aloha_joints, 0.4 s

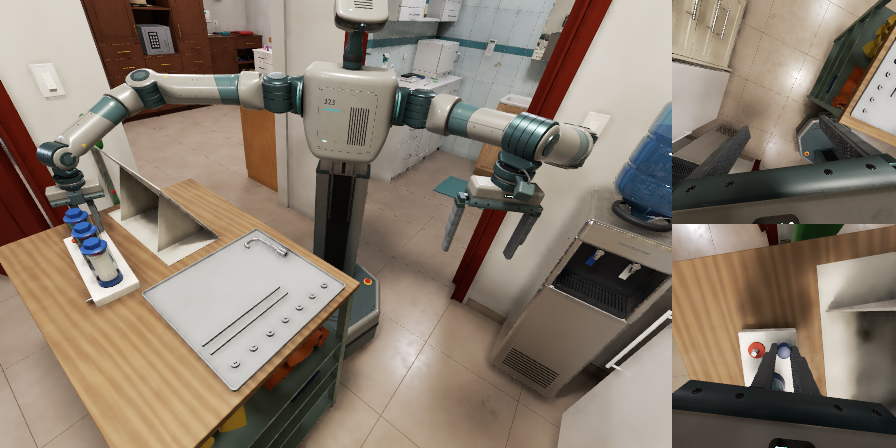R joints 82 86 -105 72 -83 68 -57, 425 -778 50, 0 0 -100, -67 75 0, 24. L joints 93 54 -77 102 -85 104 -131, 586 346 297, 0 0 -100, 0 -100 0, 128. Torso joints 754. Base. Camera 1142 53 727, -80 -4 -60, -11 99 8
[1.622, 0.948, -1.349, 1.784, -1.483, 1.822, -2.291, 1.00, 1.435, 1.500, -1.841, 1.260, -1.454, 1.181, -0.988, 0.19, 0.754, 0.000, 0.000, 0.000]

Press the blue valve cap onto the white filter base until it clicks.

[1.624, 0.949, -1.348, 1.786, -1.482, 1.823, -2.289, 1.00, 1.439, 1.503, -1.832, 1.260, -1.453, 1.197, -0.995, 0.11, 0.754, 0.000, 0.000, 0.000]
